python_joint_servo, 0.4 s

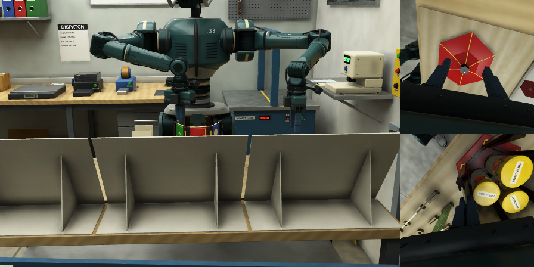R joints 93 26 -105 109 -92 76 -68, 394 -64 182, 0 -1 -100, 50 87 0, 2. L joints 94 65 -108 99 -91 75 -57, 449 358 172, 0 0 -100, 100 -1 0, 62. Torso joints 499. Base. Camera 2002 -12 597, -96 1 -28, 2 100 -1
right.servo_j([1.625, 0.458, -1.841, 1.902, -1.607, 1.327, -1.180])
right.gripper.move(0.002)
left.servo_j([1.635, 1.135, -1.889, 1.726, -1.584, 1.312, -0.989])
left.gripper.move(0.062)
torso.move(0.499)
base.move(0.000, 0.000, 0.000)

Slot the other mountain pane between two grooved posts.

right.servo_j([1.622, 0.459, -1.845, 1.904, -1.613, 1.323, -1.168])
right.gripper.move(0.028)
left.servo_j([1.635, 1.135, -1.889, 1.727, -1.584, 1.313, -0.989])
